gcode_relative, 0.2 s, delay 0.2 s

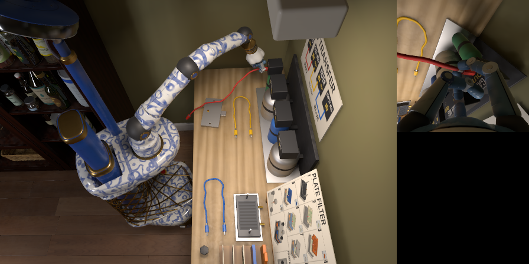R 751 92 985, 37 -18 -91, 82 -40 41, 19, tips 0 27 99, 9 -7 138, -11 -7 138. Base. Camera 88 -752 2154, 15 48 -86, 90 -42 -7

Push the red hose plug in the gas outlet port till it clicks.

G91 G1 X-7.0 Y2.9 Z0.1 A0.0 B0.0 C0.0 S1.1
M100 (base) 0.3 -0.1 0.0
